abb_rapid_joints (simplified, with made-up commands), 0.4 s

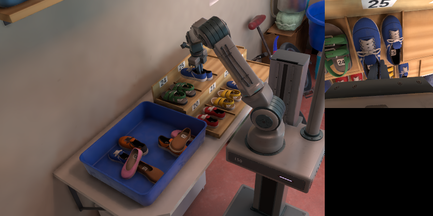R joints 83 34 -45 100 20 50 -40, -196 -465 183, -17 -2 -98, -98 5 17, 7. Torso joints 609. Base. Camera 1026 307 1076, -59 -52 -61, -58 80 -12
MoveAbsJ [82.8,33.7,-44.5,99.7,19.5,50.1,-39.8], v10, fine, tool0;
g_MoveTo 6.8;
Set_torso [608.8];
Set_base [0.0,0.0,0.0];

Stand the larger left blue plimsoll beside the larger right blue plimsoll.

MoveAbsJ [85.1,38.0,-41.6,99.9,22.3,46.0,-40.8], v150, fine, tool0;
g_MoveTo 0.0;
Set_base [0.0,-0.1,0.0];
